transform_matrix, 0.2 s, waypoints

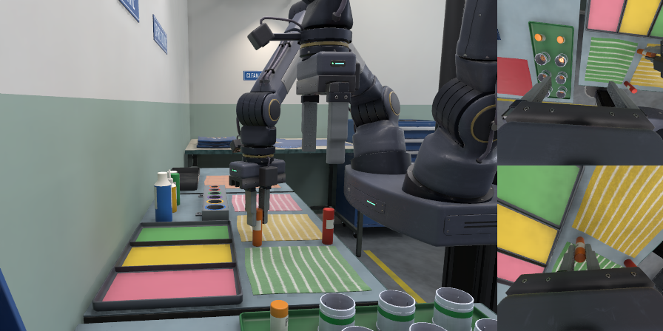R 441 99 58, 0 0 -100, -87 -50 0, 19. L 386 340 233, 0 0 -100, 0 -100 0, 110. Base. Camera 539 829 291, -11 -98 -16, -99 11 0
right matrix: 0.501 -0.865 0.003 0.441 -0.865 -0.501 0.003 0.099 -0.001 -0.004 -1.000 0.058; gripper: 0.019
left matrix: 1.000 0.000 -0.002 0.386 0.000 -1.000 0.000 0.340 -0.002 0.000 -1.000 0.233; gripper: 0.110
base: 0.000 0.000 0.000

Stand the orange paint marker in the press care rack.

right matrix: 0.501 -0.865 0.006 0.442 -0.865 -0.501 0.003 0.099 0.001 -0.007 -1.000 0.060; gripper: 0.016
left matrix: 1.000 0.000 -0.001 0.386 0.000 -1.000 0.001 0.340 -0.001 -0.001 -1.000 0.233
